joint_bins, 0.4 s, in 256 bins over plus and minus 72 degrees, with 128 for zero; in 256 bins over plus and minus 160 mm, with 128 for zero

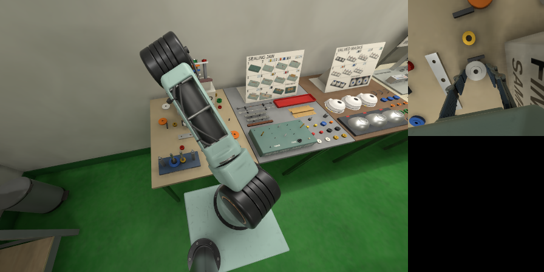R joints -27 55 -25 89 29 44 79, 570 94 24, -1 0 -100, 100 0 -1, 57. Torso joints 380. Base. Camera -11 119 704, 54 -13 -83, -23 -97 0

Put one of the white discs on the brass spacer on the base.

121 114 125 142 125 128 130 85 128 128 128 128
